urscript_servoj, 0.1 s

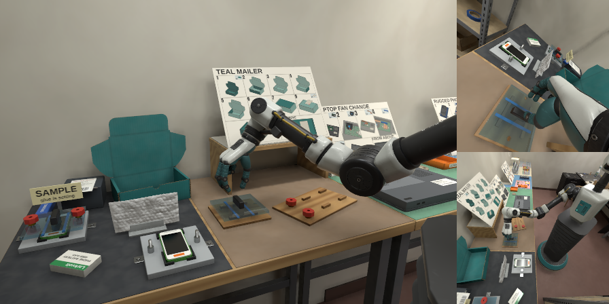R joints 46 17 74 44 -95 -47, 603 -283 96, 0 0 -100, 64 77 0, 31, tips 15 24 124, 24 70 125, 6 70 125, -10 40 66, -21 39 60. Torso joints 372. Base. Camera 220 437 427, 47 -84 -27, -87 -48 -1
servoj([0.7988, 0.3053, 1.2888, 0.7677, -1.6587, -0.8131])
rq_move(172)
set_thumb([0.015, 0.024, 0.124])
set_index([0.024, 0.070, 0.125])
set_middle([0.006, 0.070, 0.125])
set_ring([-0.010, 0.040, 0.066])
set_little([-0.021, 0.039, 0.060])
set_torso([0.372])
set_base([0.000, 0.000, 0.0000])

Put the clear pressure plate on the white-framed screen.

servoj([0.7896, 0.3293, 1.2643, 0.7866, -1.6406, -0.8375])
set_ring([-0.010, 0.040, 0.067])
set_little([-0.021, 0.039, 0.059])
set_base([0.000, 0.000, 0.0003])
